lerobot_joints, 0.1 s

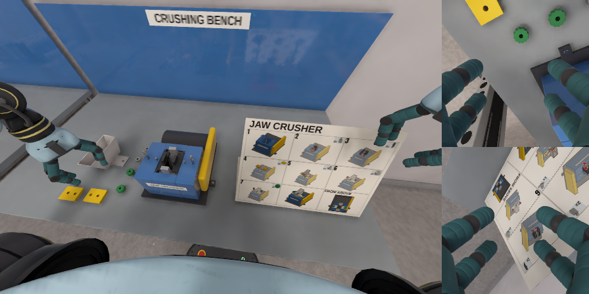R joints 144 80 -108 120 116 -116 15, 331 -332 315, 0 -1 -100, 87 49 0, 36, tips 19 -26 131, 19 26 131, -19 26 131, -19 -26 131. L joints -36 71 55 125 -85 115 -6, 298 407 171, -9 -11 -99, 87 -49 -2, 57, tips 19 37 131, 19 -37 131, -19 -37 131, -19 37 132. Torso joints 631. Camera 126 7 544, 60 5 -79, 9 -100 0
{"right_j1.pos": 144.3, "right_j2.pos": 80.2, "right_j3.pos": -108.4, "right_j4.pos": 120.2, "right_j5.pos": 116.5, "right_j6.pos": -115.6, "right_j7.pos": 14.8, "right_grip.pos": 33, "right_thumb_x.pos": 18.5, "right_thumb_y.pos": -26.3, "right_thumb_z.pos": 130.8, "right_index_x.pos": 18.6, "right_index_y.pos": 26.4, "right_index_z.pos": 131.1, "right_middle_x.pos": -18.6, "right_middle_y.pos": 26.2, "right_middle_z.pos": 131.1, "right_ring_x.pos": -18.6, "right_ring_y.pos": -26.4, "right_ring_z.pos": 131.1, "left_j1.pos": -36.4, "left_j2.pos": 70.6, "left_j3.pos": 55.0, "left_j4.pos": 124.9, "left_j5.pos": -84.9, "left_j6.pos": 114.8, "left_j7.pos": -6.0, "left_grip.pos": 51, "left_thumb_x.pos": 18.9, "left_thumb_y.pos": 36.5, "left_thumb_z.pos": 131.2, "left_index_x.pos": 18.6, "left_index_y.pos": -36.5, "left_index_z.pos": 131.0, "left_middle_x.pos": -18.6, "left_middle_y.pos": -37.0, "left_middle_z.pos": 131.0, "left_ring_x.pos": -18.6, "left_ring_y.pos": 37.2, "left_ring_z.pos": 131.5, "t1.pos": 631.4}

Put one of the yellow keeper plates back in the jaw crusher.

{"right_j1.pos": 144.2, "right_j2.pos": 80.3, "right_j3.pos": -108.5, "right_j4.pos": 120.4, "right_j5.pos": 116.3, "right_j6.pos": -115.4, "right_j7.pos": 14.8, "right_grip.pos": 33, "right_thumb_x.pos": 18.5, "right_thumb_y.pos": -26.2, "right_thumb_z.pos": 131.6, "right_index_x.pos": 18.6, "right_index_y.pos": 26.3, "right_index_z.pos": 131.1, "right_middle_x.pos": -18.6, "right_middle_y.pos": 26.4, "right_middle_z.pos": 131.2, "right_ring_x.pos": -18.6, "right_ring_y.pos": -25.8, "right_ring_z.pos": 131.2, "left_j1.pos": -43.1, "left_j2.pos": 63.1, "left_j3.pos": 59.2, "left_j4.pos": 126.4, "left_j5.pos": -94.9, "left_j6.pos": 113.1, "left_j7.pos": -4.5, "left_grip.pos": 51, "left_thumb_x.pos": 18.9, "left_thumb_y.pos": 36.7, "left_thumb_z.pos": 131.2, "left_index_x.pos": 18.6, "left_index_y.pos": -36.8, "left_index_z.pos": 131.0, "left_middle_x.pos": -18.6, "left_middle_y.pos": -37.3, "left_middle_z.pos": 131.1, "left_ring_x.pos": -18.6, "left_ring_y.pos": 37.5, "left_ring_z.pos": 131.5, "t1.pos": 632.4}
